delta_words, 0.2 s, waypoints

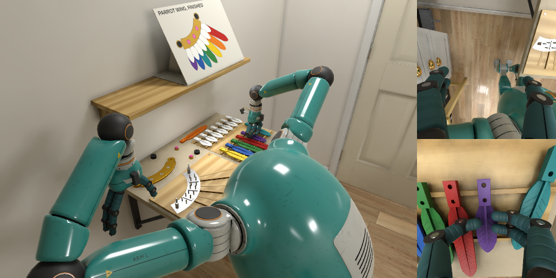R 210 761 1242, -3 100 1, 60 1 80, 15, tips 0 -17 130, 12 16 130, -12 16 130. L -202 539 531, 0 100 0, 58 0 82, 126, tips 0 75 145, 12 -74 147, -12 -74 147. Base. Camera 774, -1 53 85, 100 2 0

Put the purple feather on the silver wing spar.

R down 3 open 1t500500500i500501500m500501500 L right 0 B500500500
